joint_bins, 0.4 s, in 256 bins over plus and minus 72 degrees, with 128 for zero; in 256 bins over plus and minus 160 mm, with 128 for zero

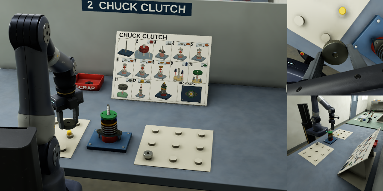R joints 5 13 112 1 54 -50, 369 -24 112, 0 1 -100, 71 -71 0, 51. Torso joints 491. Base. Camera -1091 -385 1012, 88 5 -47, 6 -100 0

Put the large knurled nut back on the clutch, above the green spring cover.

146 126 109 128 149 55 89 128 128 128 128
